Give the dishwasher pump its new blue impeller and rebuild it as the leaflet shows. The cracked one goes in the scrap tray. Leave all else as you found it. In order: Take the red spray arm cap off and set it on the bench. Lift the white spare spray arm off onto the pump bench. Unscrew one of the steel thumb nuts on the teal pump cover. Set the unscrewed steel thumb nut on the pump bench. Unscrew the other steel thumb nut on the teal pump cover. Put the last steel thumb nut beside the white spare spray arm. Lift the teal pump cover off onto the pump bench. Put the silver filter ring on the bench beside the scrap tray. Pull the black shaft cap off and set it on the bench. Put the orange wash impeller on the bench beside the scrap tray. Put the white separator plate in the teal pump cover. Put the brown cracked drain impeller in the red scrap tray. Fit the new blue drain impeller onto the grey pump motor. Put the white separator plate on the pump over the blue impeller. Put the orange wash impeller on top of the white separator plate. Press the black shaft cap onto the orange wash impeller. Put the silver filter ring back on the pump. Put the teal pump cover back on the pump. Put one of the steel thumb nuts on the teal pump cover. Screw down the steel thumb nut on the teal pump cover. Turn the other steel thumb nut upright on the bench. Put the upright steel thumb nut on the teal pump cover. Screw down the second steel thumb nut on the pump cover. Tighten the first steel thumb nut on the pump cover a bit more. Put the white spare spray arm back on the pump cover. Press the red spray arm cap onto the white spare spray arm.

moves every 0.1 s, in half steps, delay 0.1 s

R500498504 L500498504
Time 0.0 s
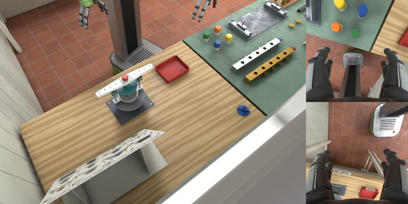C559 R421680487500600500562500578126t518426647i518574647m482574647r482426647e446643556 L567680501500600500437500423126t518574647i518426647m482426647r482574647e535632570

R500494504 L500494504
R500484502e500486498 L500482504e500484500
R498474502e500476498 L500474504e500474500
R498476504e500478500 L498476504e500474500
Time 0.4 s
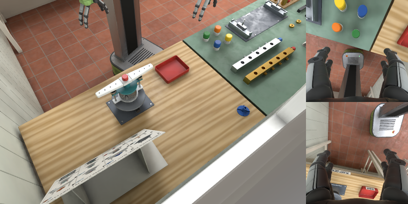C559 R421678487500600500563500578126t518426647i518574647m482574647r482426647e446642556 L567678501500600500437500423126t518574647i518426647m482426647r482574647e535631570

L498490504
hold
R500498502
hold
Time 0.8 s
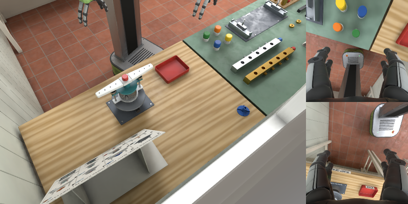C559 R421676487500600500563500578126t518426647i518574647m482574647r482426647e446639556 L566676501500600501437500423126t518574647i518426647m482426647r482574647e535627570

hold
R526494487500488500500 L509492516500490500500
R553488470500474500500 L519488531500478500500
R574482457500462500500 L530486543498470500500
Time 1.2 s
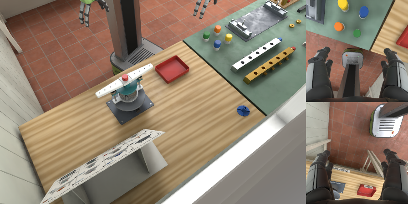C559 R426675484499600501555500583126t518426647i518574647m482574647r482426647e445638554 L568675504500600500443500418126t518574647i518426647m482426647r482574647e536628572

R586480451498458500500 L532486549500464500500
R592480453498456498500 L534484553500462500500
R594480457498456498500 L534484555502460500500
R597480464498458498500 L534484555502460500500
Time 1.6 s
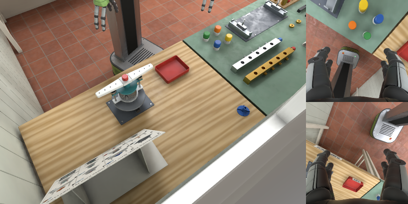C559 R443672475499600501530500595126t518426647i518574647m482574647r482426647e445636548 L574672513500600499463499407126t518574647i518426647m482426647r482574647e538631576

R599480472498458498500 L534482555502460500500
R601480480498458498500 L530482555500460502500
R604480486500460498500 L528482557500462502500
R606480494500460498500 L526482557502462500500
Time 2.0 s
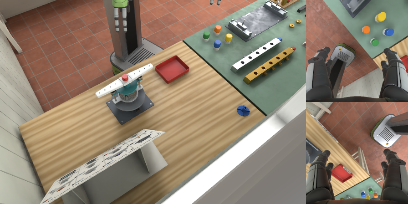C559 R467668468499600501496499600126t518426647i518574647m482574647r482426647e450631539 L581668525499600499496499400126t518574647i518426647m482426647r482574647e541633585

R606480502498462498500 L524482557502460500500
R606482508498462498500 L522482555502460500500
R607482514500462498500 L522484557502460502500
R605482520500462498500 L520482555500460502500
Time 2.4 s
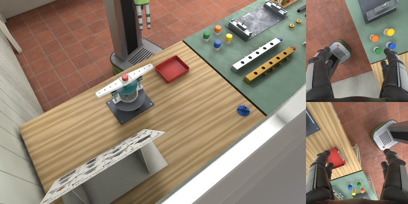C559 R489664470498600500469499595126t518426647i518574647m482574647r482426647e457628534 L586665537500600499525500403126t518574647i518426647m482426647r482574647e541630592

R605482524498462496500 L518482555500462500500
R601482532498464496500 L516482555502462500500
R597484538500466498500 L514484556502460500500
R596484543500466498500 L512482556500462500500
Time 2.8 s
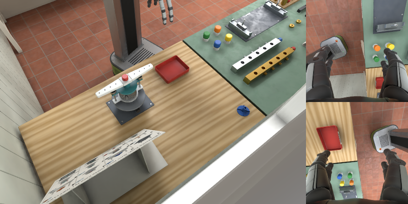C559 R511661476499600500445500583126t518426647i518574647m482574647r482426647e465625532 L590661548500600499552499415126t518574647i518426647m482426647r482574647e540627599

R592484545500466498500 L512484554500464500500
R586484545500468498500 L512484548502466502500
R578488543500472498500 L510486542502470502500
R561490536500478498500 L507490534502476500500
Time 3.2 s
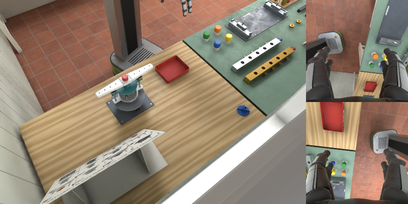C559 R530658485499600499427500568126t518426647i518574647m482574647r482426647e474622532 L592658558500600499571500430126t518574647i518426647m482426647r482574647e539624605

R545492526500482498500 L503492526500482500500
R523494515 L501494516500490500500
hold
hold
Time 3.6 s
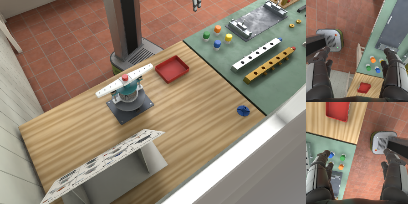C559 R536657489499600499422500562126t518426647i518574647m482574647r482426647e477621533 L593657561500600499577499437126t518574647i518426647m482426647r482574647e538623607

hold
hold
hold
R498498502 L496500502
hold
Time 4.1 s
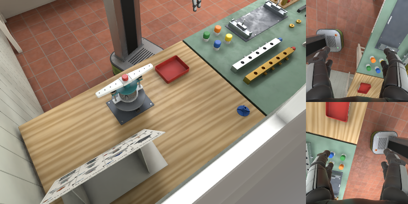C559 R536657489500600499422500563126t518426647i518574647m482574647r482426647e477621533 L593657561500600499577500436126t518574647i518426647m482426647r482574647e538623607

hold
R496498502
L498498502
hold
B500498500
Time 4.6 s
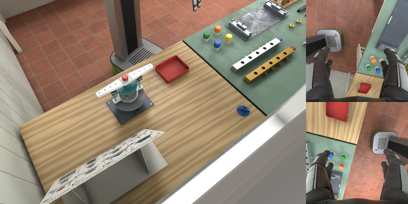C559 R536657489500600499422500563126t518426647i518574647m482574647r482426647e477621533 L593657561500600499577500436126t518574647i518426647m482426647r482574647e538623607

B502494498
B504487496
B507480494
B509473492
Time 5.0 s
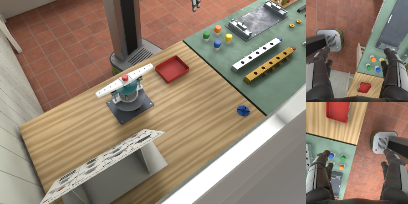C559 R534657486500600499422500563126t518426647i518574647m482574647r482426647e474621528 L591657558499600499577499436126t518574647i518426647m482426647r482574647e536623602

B511466490
B512460488
B513454486
B515450485
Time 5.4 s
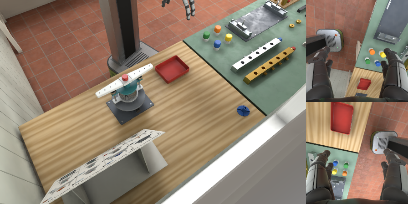C559 R526657471500600499424500565126t518426647i518574647m482574647r482426647e468621516 L585657541500600499575500434126t518574647i518426647m482426647r482574647e532623589

B517445484
B518441483
B518438482
B519436481
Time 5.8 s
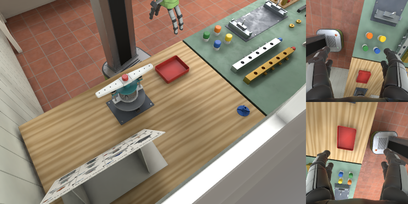C559 R510657446500600499427500569126t518426647i518574647m482574647r482426647e455621494 L573657514500600499572500430126t518574647i518426647m482426647r482574647e522623564

B520434480
B520433480
B520433480
Le502488498 B520434480
